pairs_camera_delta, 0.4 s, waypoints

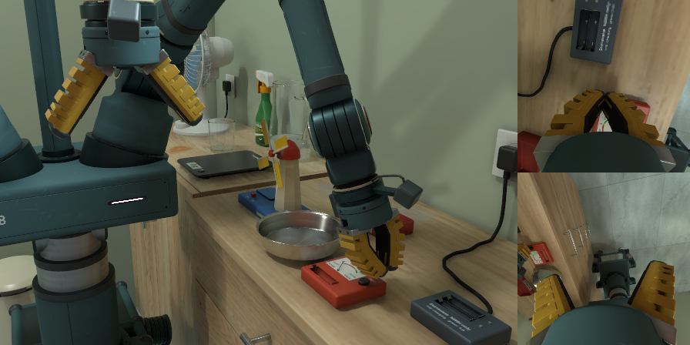R -128 -43 495, 0 96 29, -90 13 -42, 87. L 168 126 686, 31 94 15, -86 35 -37, 0. Camera 1196, 0 -96 -29

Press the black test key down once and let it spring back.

R: position x=+0 y=+0 z=+0 | L: position x=+0 y=+10 z=+2 rotation rx=-0.1 ry=-0.1 rz=+0.7
